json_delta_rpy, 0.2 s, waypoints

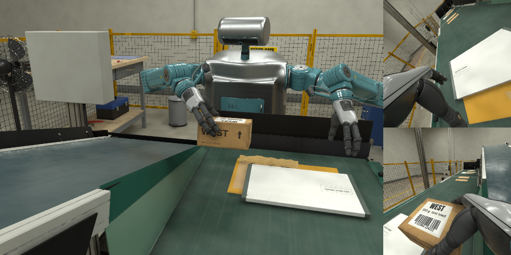R 727 -14 190, -2 70 -72, 100 8 5, 96, tips 15 -13 121, 21 111 120, 4 110 122. L 566 349 105, -1 0 -100, -94 -33 1, 96, tips 15 12 123, 21 -106 124, 4 -106 125. Camera 1557 129 462, -92 -24 -32, -26 97 0

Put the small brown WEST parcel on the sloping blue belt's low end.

{"right": {"position": {"x": 7.5, "y": -54.0, "z": 13.0}, "rotation": {"roll": 0.0, "pitch": -2.1, "yaw": 0.0}, "grip": 0.97, "thumb": {"thumb_x": -0.1, "thumb_y": 9.6, "thumb_z": 2.1}, "index": {"index_x": -1.0, "index_y": -12.7, "index_z": 4.0}, "middle": {"middle_x": 0.4, "middle_y": -6.7, "middle_z": 1.4}}, "left": {"position": {"x": 3.7, "y": 12.3, "z": -35.0}, "rotation": {"roll": -0.2, "pitch": 1.0, "yaw": 2.5}}}
